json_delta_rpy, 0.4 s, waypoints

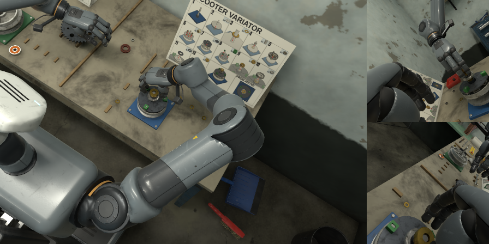R 494 -56 135, 1 -1 -100, -15 99 -1, 44, tips 17 17 124, 26 77 125, 6 77 125, -13 40 67. L 519 190 186, 16 -51 -84, -25 81 -54, 31, tips 17 -23 123, 26 -70 124, 6 -71 125, -15 -71 121. Base. Camera 23 -277 1106, 41 7 -91, 52 -84 17

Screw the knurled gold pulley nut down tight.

{"right": {"position": {"x": 1.6, "y": -1.7, "z": -1.3}, "rotation": {"roll": 0.1, "pitch": 0.9, "yaw": 41.9}, "thumb": {"thumb_x": 0.0, "thumb_y": 0.1, "thumb_z": 0.0}, "index": {"index_x": 0.2, "index_y": 0.0, "index_z": 0.0}, "ring": {"ring_x": -0.2, "ring_y": -0.1, "ring_z": -0.8}}, "left": {"position": {"x": 0.5, "y": -0.7, "z": -0.2}, "rotation": {"roll": 0.0, "pitch": 0.1, "yaw": 0.0}, "thumb": {"thumb_x": -0.1, "thumb_y": 0.0, "thumb_z": 0.0}, "index": {"index_x": 0.2, "index_y": 0.6, "index_z": -0.1}, "middle": {"middle_x": 0.0, "middle_y": 0.2, "middle_z": -0.1}, "ring": {"ring_x": -0.4, "ring_y": 0.1, "ring_z": 0.0}}}
